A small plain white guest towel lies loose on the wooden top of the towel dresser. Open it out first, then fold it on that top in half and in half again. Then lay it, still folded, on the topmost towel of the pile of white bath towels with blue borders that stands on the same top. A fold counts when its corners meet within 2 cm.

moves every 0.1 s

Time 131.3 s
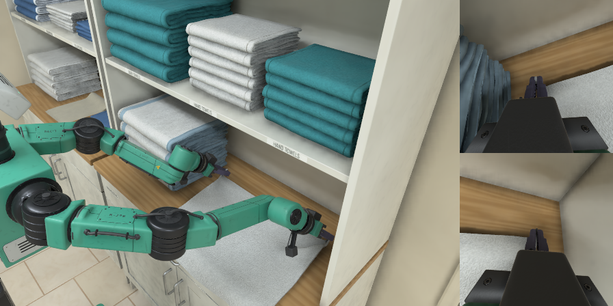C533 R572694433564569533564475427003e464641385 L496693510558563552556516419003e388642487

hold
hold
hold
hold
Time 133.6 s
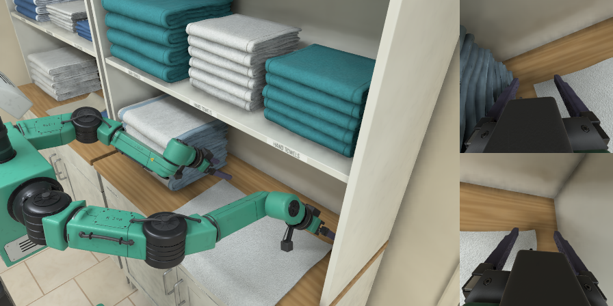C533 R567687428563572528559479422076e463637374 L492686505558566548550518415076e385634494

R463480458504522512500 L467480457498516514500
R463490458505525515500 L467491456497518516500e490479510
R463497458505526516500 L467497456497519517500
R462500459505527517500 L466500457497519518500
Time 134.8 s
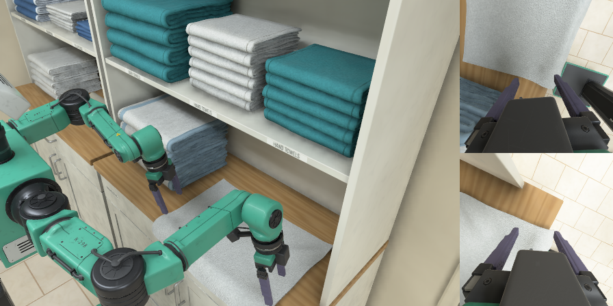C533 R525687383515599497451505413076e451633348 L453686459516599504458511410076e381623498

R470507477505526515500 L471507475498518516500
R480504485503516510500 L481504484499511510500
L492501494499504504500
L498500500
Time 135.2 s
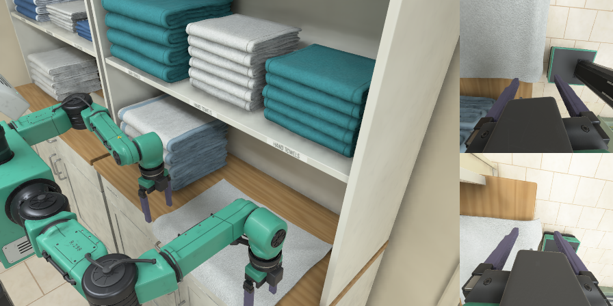C533 R517689376501600500431500428076e449633345 L445688451501600500442501419076e383624495

hold
L499499501500500500500
hold
hold
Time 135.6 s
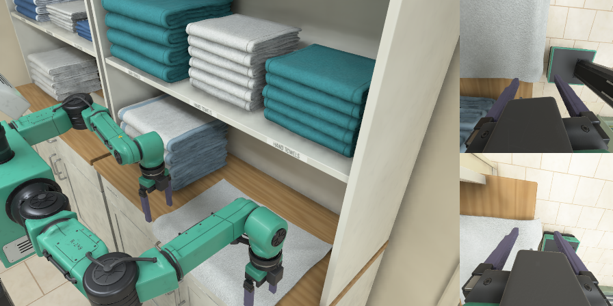C533 R517689377500600499431500428076e449633346 L445688452501600500441501419076e383624495

hold
hold
R496509500497500503496 L494511498497500502496
R494519500494500506492 L489521497493500505492
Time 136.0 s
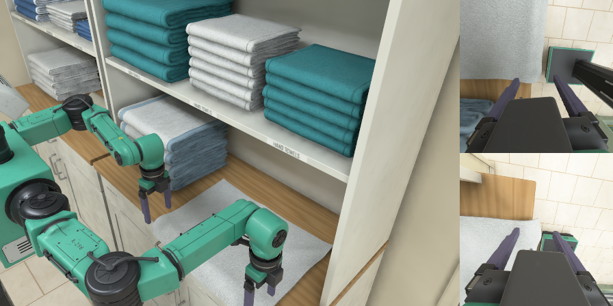C533 R516692376497600497431496428068e450633346 L444691451499600497441497419068e383625495

R494521501494500506500 L489524497493500505500
R495518501495500505500 L492522498494500504500
R496515500497500503500 L494518498496500503500
R498512500498500501500 L496513499
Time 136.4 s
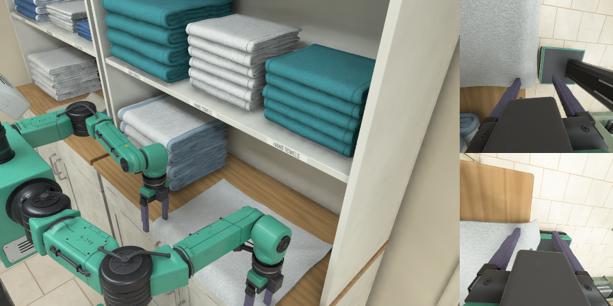C533 R515700377490599490432486428068e453634350 L441700450493599489442487420068e383632497

R502507504 L502507504499500500500
R506502508 L507502510
R509501510 L510500513
R510501511 L512501513
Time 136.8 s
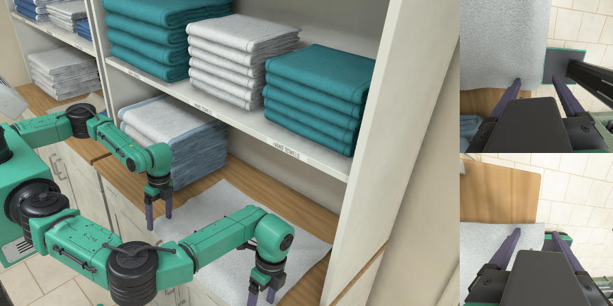C533 R518701380491599490431486428068e455635354 L444701454493599489442487420068e383633497

R510501510 L512500512
R510501510 L511500512
R510501510 L511500512
R509501510 L511500511
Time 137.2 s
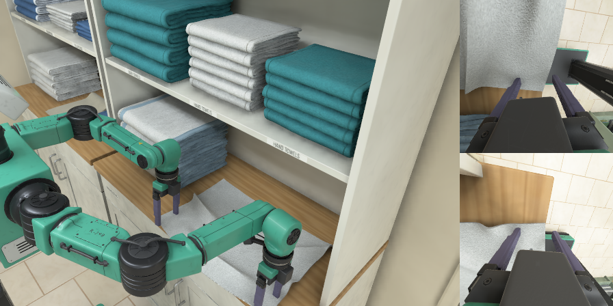C533 R522701384491599490431486428068e459636360 L449701459493599489442487420068e385634495

R505501506 L507500507
L502500503
hold
hold
hold
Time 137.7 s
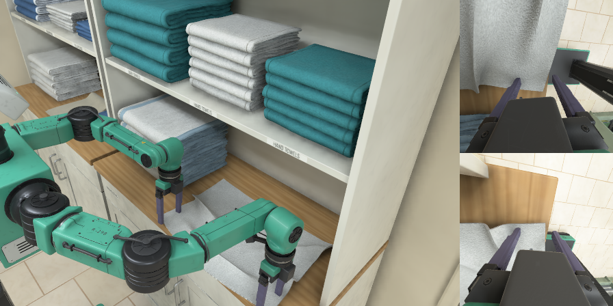C533 R523701385491599490432487428068e460636362 L450701460493599489442487420068e385634494

hold
R500503501503500497500 L499502500504500497500e500495501
R500505501507500493500 L499504500508500494500
R499506499509500492500 L499505499510500493500
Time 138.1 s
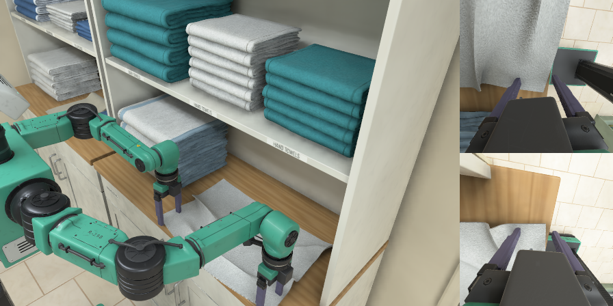C533 R524702385498600497431496428068e458636358 L450702460499600497441497419068e385633495

R499506500508500492482 L499505500509500493482
R500505501505501495500 L501504502506500496500
R501503503503501498481 L502502504503500498470
R503502504502500499500 L503501505502500499500
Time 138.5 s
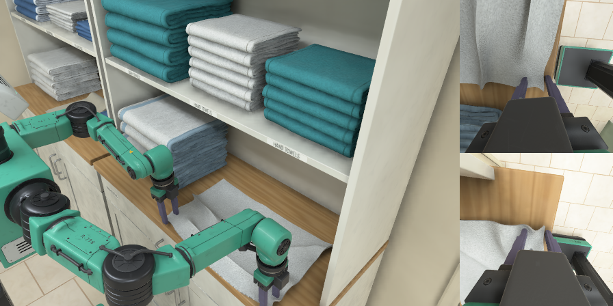C533 R524703386505600504431506428038e454635352 L451703461505600505441507419038e384631495

R504502505501500499490 L503502505501500499490
R505502506501500499490 L504502507501500500490
R505502506500500500490 L504501507501500500490
R506502506498500502490 L505501508499500502490
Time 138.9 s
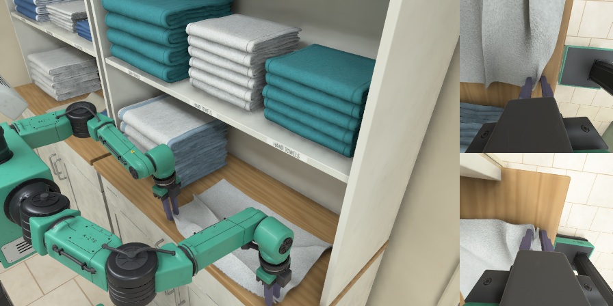C533 R526703388505600505431507428018e455636354 L453703464506600507441509419018e385631495

R506501507496500504491 L505501508495500503491
R506501507493500506491 L505501508492500506491
R505501506491500508495 L504500507491500507495
R503501504 L502501504493500505500
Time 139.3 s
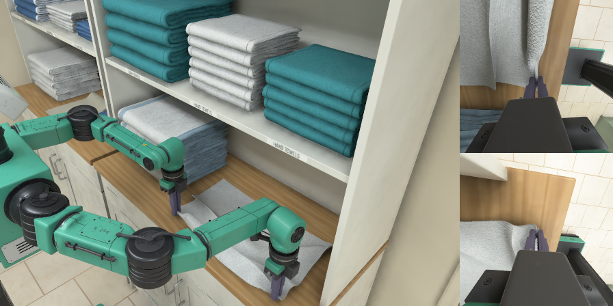C533 R529702390496600496431494428004e461637365 L455702467498600496441496419005e386633493

R501502502498500502500
hold
R499502500
R499502500
hold
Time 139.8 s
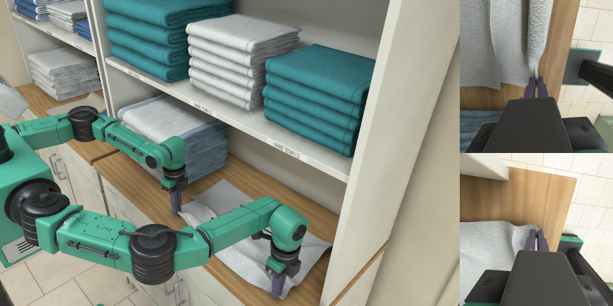C533 R529702391495600496431494428004e462637368 L455703467498600495441495419005e386634493

hold
R494493495 L494493496500500501500
R489484490 L489484491
R486477487 L485477488500500501500e495485506
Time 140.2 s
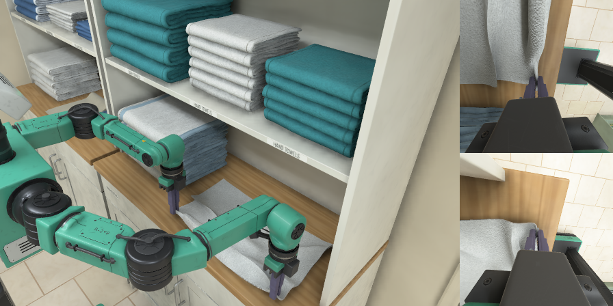C533 R527699388495600495431493428004e460636363 L453699464497600495441495419005e385632494

R483474486499500501500 L482475487499500502500
R482474486 L482475486498500503500
R483475486498500502500 L483476486498500503500
R483476486 L482477486497500503500
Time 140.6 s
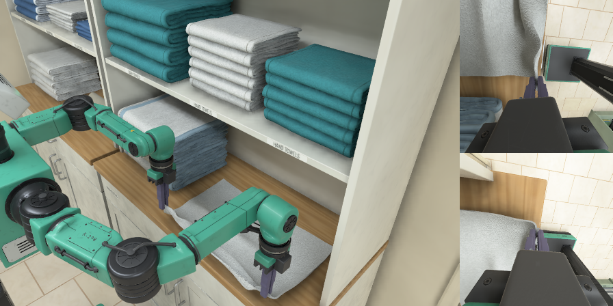C533 R520688382494600493431491428004e456633355 L446688458494600494442492419005e383626496

R482476485 L481478485497500504500
R481477485501500500500 L481478484497500504500
R481478485502500498500 L481479484497501503500
R482480485504500496500 L482481486497500503500
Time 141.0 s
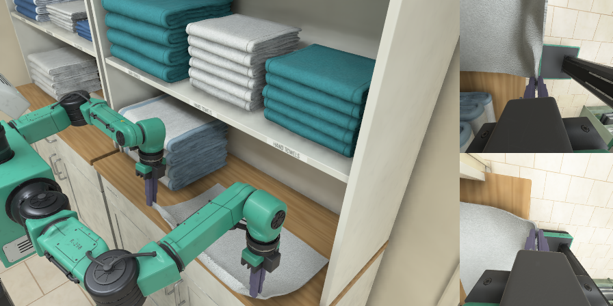C533 R513680376497600495431494428004e450632347 L439679452490599490442486420004e381623498

R484482486505500496500 L484483487e499492499
R490488491504500497500 L490490492e500493498
R496495497 L496496497
hold
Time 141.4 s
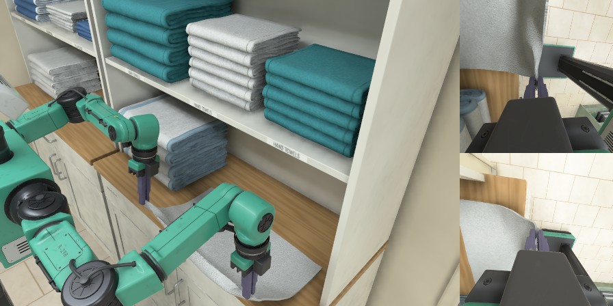C533 R510676373500600500431500428004e444631341 L436676449489599489443484420004e380620498

hold
hold
L498499500499501500500
hold
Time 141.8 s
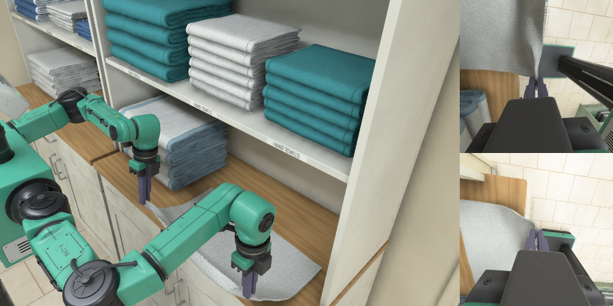C533 R510676373500600500431500428004e444631341 L436676449489599488442484420004e380620498

R498498500 L498500500
hold
hold
hold
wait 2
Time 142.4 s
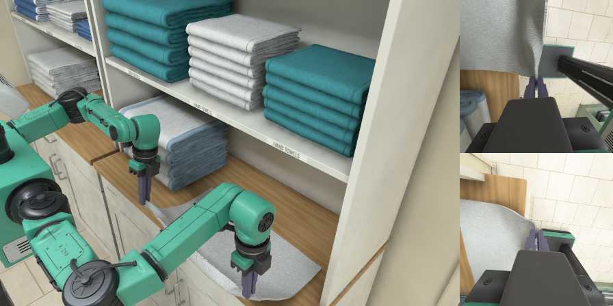C533 R510676373500600500431500428004e444631341 L436676449489599488442484420004e380621498

R509496508503500497500 L509497509505500495500
R519494516506500494500 L519495517511500489500
R524495520507500492500 L524495521513500487500
R526498521506500492500 L525497523512500487500
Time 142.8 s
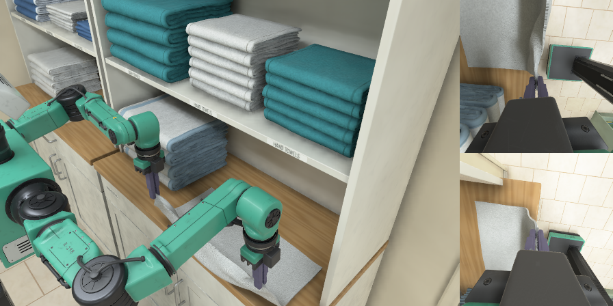C533 R518674379507599507431510428004e447631343 L444675456502600502441503419004e381618497

R527502523506500493500 L527501525510500488500
R528506524505500493500 L529506527509500490500e503500496
R530512525504500494500 L530512527508500492500e505503494
R530517525503500495500 L530517527506500493500e508508493
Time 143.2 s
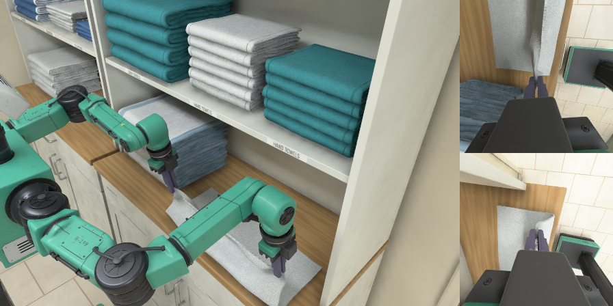C533 R530679390514598514432520429004e453632351 L457679467514598514443520421004e382618495

R528521523 L529521526505500494500
R526523522500500497500 L527523524504500495500
R523524520500500497500e514501528 L523524521504500496500
R519524517501501496500 L519524519505500497500
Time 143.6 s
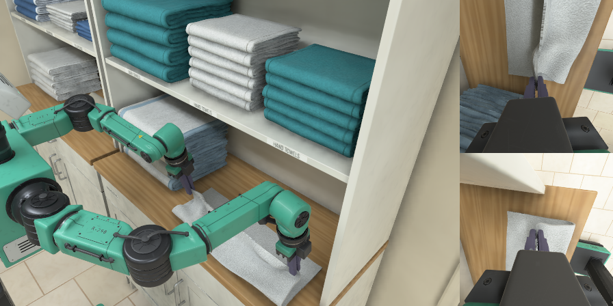C533 R541689399516598514433522429004e460634364 L468689477519596519444527422004e386624492

R515521513503501496500 L515522516507499498500
R511519510505500497500 L512520512508499498500
R506511505 L506512506
hold
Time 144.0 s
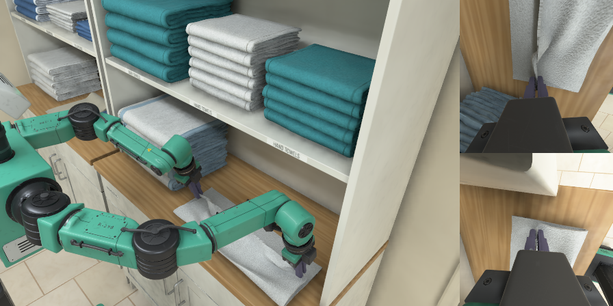C533 R546696403519596519433527431004e462636370 L473696481520594527445534424004e389629487

L498500502501500499500
R498498500500500499500
hold
R499499500
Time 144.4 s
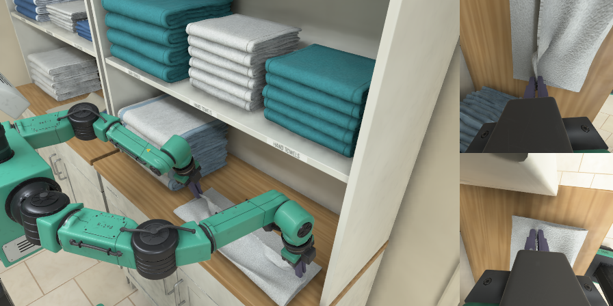C533 R546696403520596519433527431004e462636369 L473696481521594527445534424004e389629487

hold
L498499500
R500499501
R503500504 L499500502
R506501507 L499502503
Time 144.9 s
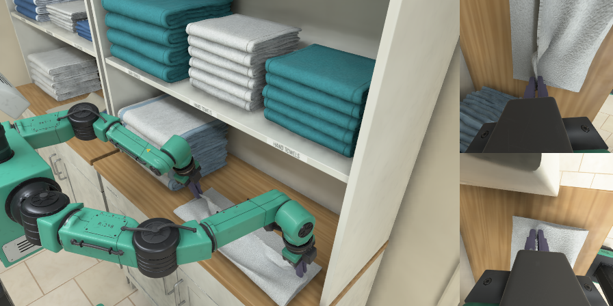C533 R547696404519596519433527431004e463636371 L473696481521594527445534424004e389629487

R507502508500500499500 L499503503
R506501507500500499513 L500501503501499500513
R503497504 L500497502
R500494501500500499524 L499495501500500500530
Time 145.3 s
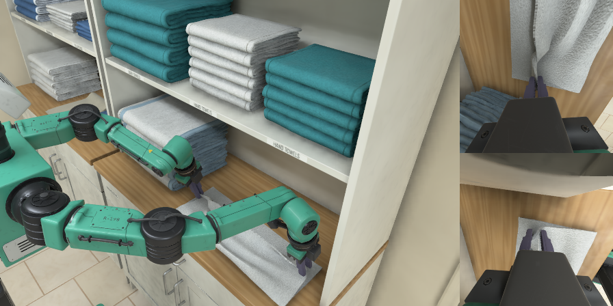C533 R550697406519596519433527430017e464636379 L473696482520594528445534424011e389630487

R498493501 L499494501
R498493501500500500517 L499494501500500499517
R499493501 L499494501
R499490501 L500490501
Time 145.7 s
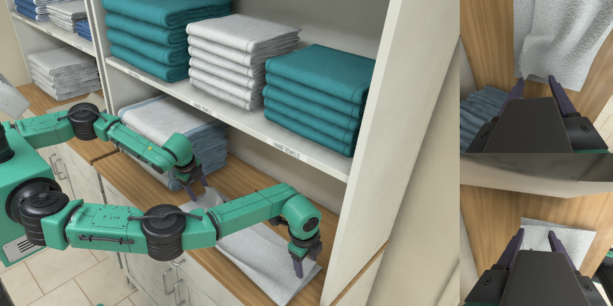C533 R550694407519596519434527430052e465635381 L473694483521594528445535424052e389629487

R498481501 L500481500
R498473501 L500474499
R498470501 L500471499
R497475501 L499475499
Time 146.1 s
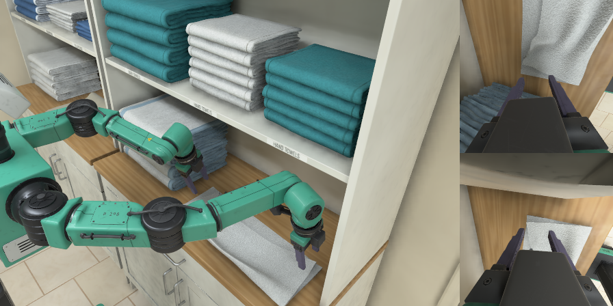C533 R551685407520596519434527430052e465632383 L474685483521594527445535424052e389625486

R497486500 L499486500
hold
hold
R497499500
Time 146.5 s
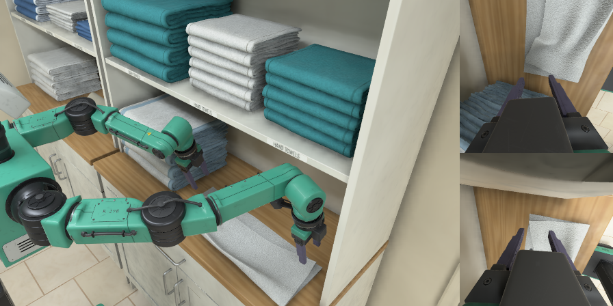C533 R551682407519596519433527430052e465630384 L475681483521594527445535424052e389624486

L498499500
hold
R496499501
L498499500
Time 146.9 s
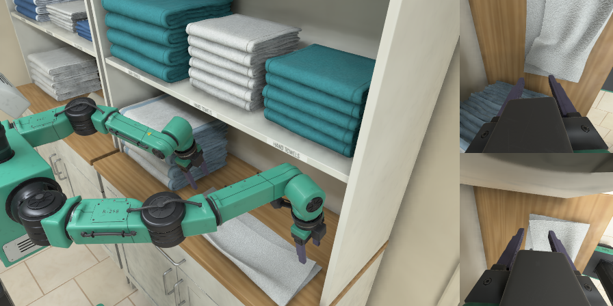C533 R550682408519596519433527430052e465630384 L475681483521594528445535424052e389624486

R496499500
hold
hold
R498502503496489495490 L504502501496489494490e502501497
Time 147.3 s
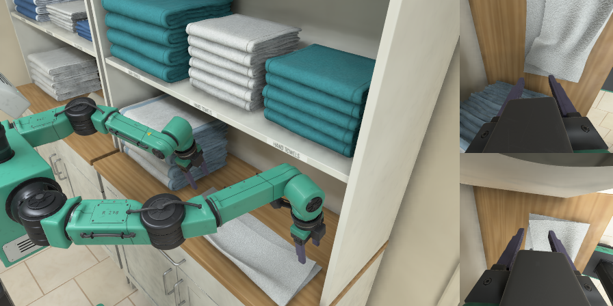C533 R550682408520596519435527429052e465630383 L475681483522594527447535423052e389624486

R499506506492477491480e498504487 L509506501492477488480
R499507507490472489500 L512506501490472486500
R500506507490472489479 L512506501490472485485
R500506507491472490500 L512507501490473485500
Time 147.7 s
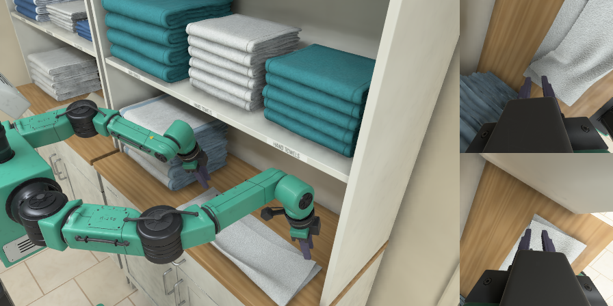C533 R551685411528595514473522406022e464632376 L481685483530592525490529405022e389626486

R500506508491472490489 L512506502489473485489
R500506508490472489500 L512506502489473485500
R500507508490472489489 L511506502490473485489
R500508507491474490500 L510508502491474486500
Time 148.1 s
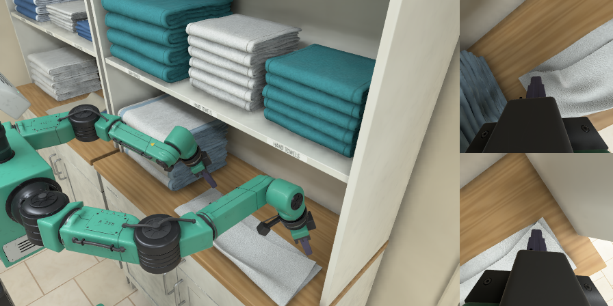C533 R552688414537592514516509402000e463635372 L486688484540588525533512406000e389630487

R500510507492477492500 L509510502492477487500e502508496
R501513505495484494500e501501500 L508513502494484491500
R500517504497490496500e501502502 L505516502496490494500
R500517502 L502518501
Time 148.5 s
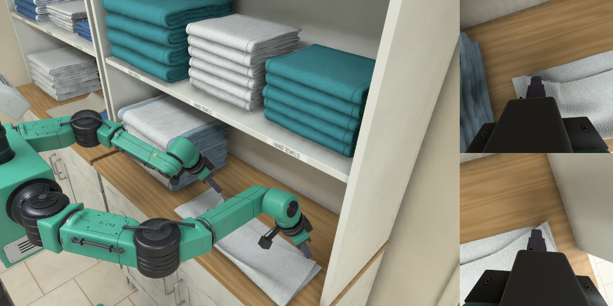C533 R553695416540590516537500407000e462636370 L490694485544585528553500415000e390634485

R499517502 L500518501
R499514501500500500500 L499515501
R499510500 L498511501
R500505498 L495506503
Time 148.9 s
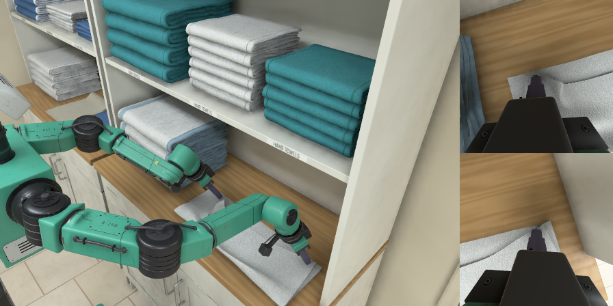C533 R553701417540590516538500407000e463638372 L490701485544585528553500415000e391638484

R500501498 L493501506
R501501498 L492500508
R502501497 L492500509
R503500496 L493500509
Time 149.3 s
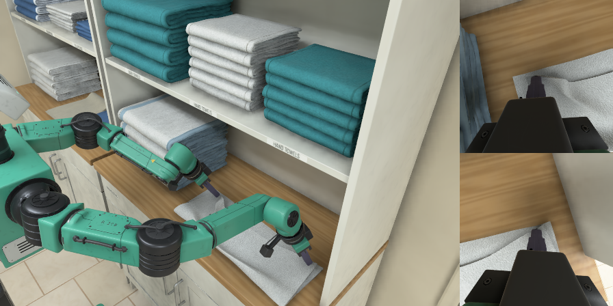C533 R554701416540590517538500407000e463638373 L487701488545585528553500415000e388637488

R503500496 L493500509
R502501496 L492500509
R502500497 L493500507
R501500497 L495500504
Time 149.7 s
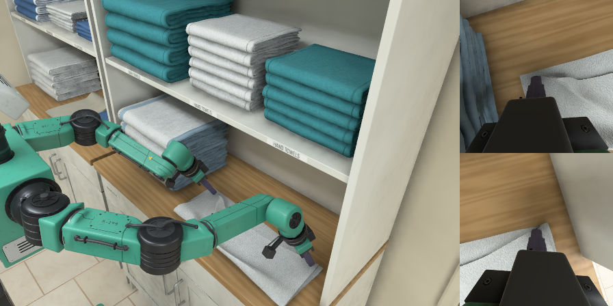C533 R555701415540590517538500407000e463638374 L485701492545585528553500415000e386637492

hold
hold
hold
L500494499
L502490496
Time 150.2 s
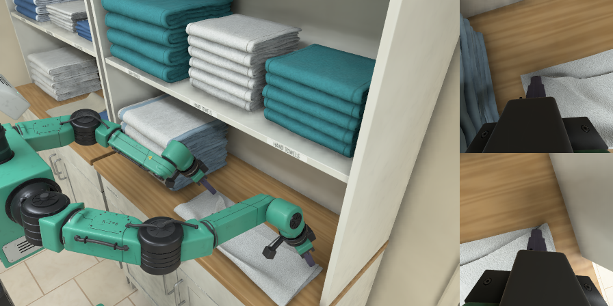C533 R555701415540590517538500407000e463638374 L485700492544585528553500415000e386637492

L505492491
L507498488
L505504491
L501507497
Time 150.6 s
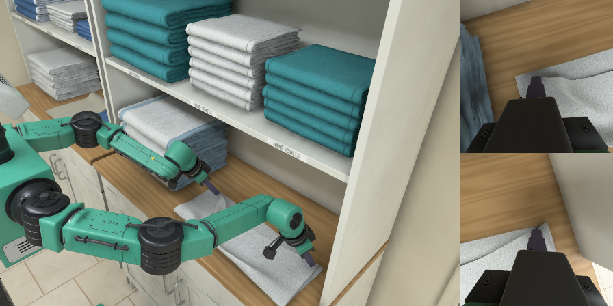C533 R556701415540590517538500407000e463638374 L487699488544585528553500415000e388637488

R499500499 L496506503
R500500498 L494502506
R501500497 L492500507
R502500497 L492499508
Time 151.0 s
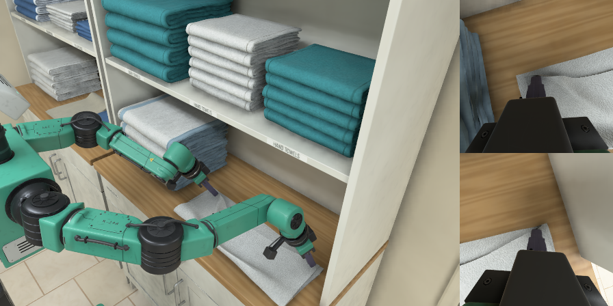C533 R556701414540590517538500407000e463639375 L486701490545585528553500415000e387637491

R501500497 L492500508
R501500497 L493500507
R502500497 L493500507e496495506
R502500497 L493500507e496497506
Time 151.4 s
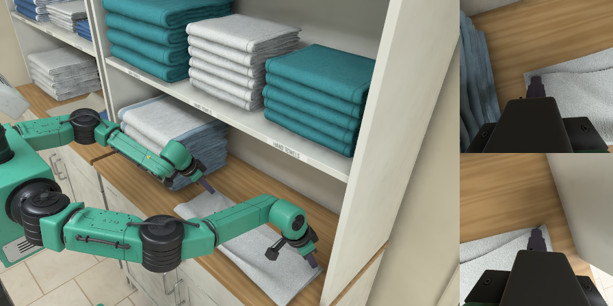C533 R557701414540590517538500407000e464639376 L483701493545585528553500415000e385636494

L495500504e498499503
L497500502
hold
hold
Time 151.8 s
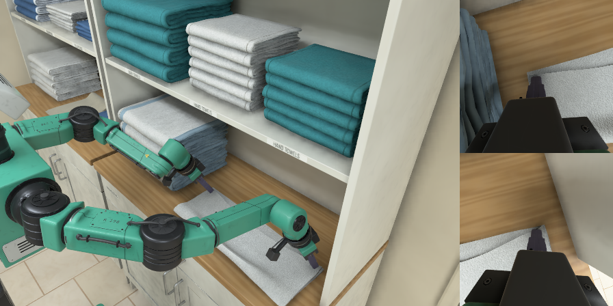C533 R557701413540590516538500407000e464639376 L482701494545585528553500415000e384636496

R492490502500499500500 L494488496499500501500
R483479507500498501517 L487477490499501502513
R471474515499496501500 L479471481499503503500
R460475522499494502535 L471471475499504504526
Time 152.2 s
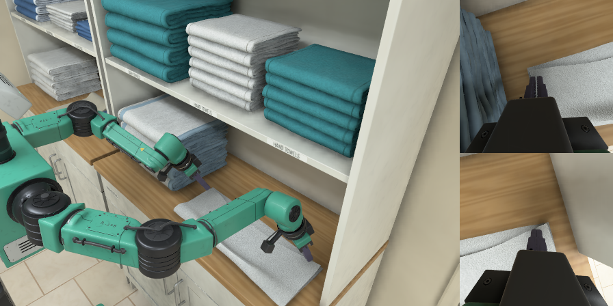C533 R551695417539591517541500409013e462636369 L478693490543587526551500414013e381631499

R452478529499493504500 L465472472498504506500e489480510
R448482533499492505512 L463474472498505507511e490480508
R445486537499492504500 L462476476498505507500e488483509
R444489540499491504509 L461478481498504506509e485486511
